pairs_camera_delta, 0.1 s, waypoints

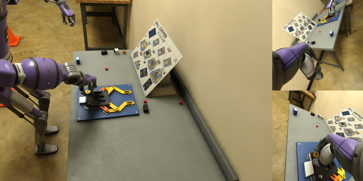R -248 4 925, -10 71 69, 45 -59 67, 29, tips 15 25 124, 24 69 125, 6 69 125, -10 40 66. L -474 -460 1278, -11 71 70, -84 -44 32, 17, tips 17 -25 107, 17 -69 108, 6 -44 74, -10 -40 66. Base. Camera 1575, 10 -71 -70

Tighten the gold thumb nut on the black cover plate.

R: position x=+0 y=-1 z=+1 rotation rx=+4.3 ry=-28.6 rz=-28.0 grip=-1 thumb thumb_x=+0 thumb_y=+0 thumb_z=+0 index index_x=+0 index_y=-1 index_z=+0 middle middle_x=+0 middle_y=+0 middle_z=+0 ring ring_x=+0 ring_y=+0 ring_z=+0 | L: position x=+1 y=+0 z=+0 rotation rx=-0.1 ry=+0.2 rz=+0.2 grip=+1 thumb thumb_x=+0 thumb_y=+0 thumb_z=+0 index index_x=+1 index_y=-1 index_z=+0 middle middle_x=+0 middle_y=+0 middle_z=+0 ring ring_x=+0 ring_y=+0 ring_z=-1 | base forward=+0 left=+1 turn_left=+0.0
